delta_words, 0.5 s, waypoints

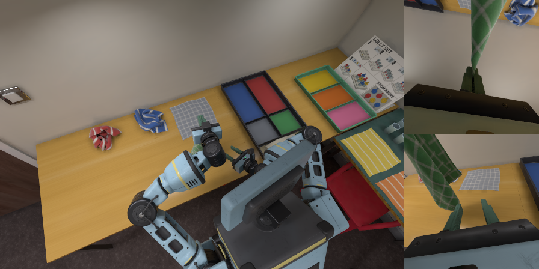R 177 968 414, -61 41 68, 75 0 67, 44. L 25 750 468, -23 34 91, -97 0 -25, 2. Base. Camera 1943, 4 89 46, 100 -4 0

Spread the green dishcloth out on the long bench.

R left 1 up 1 away 13 ccw 7 tipleft 1 L left 2 near 1 cw 5 close 2
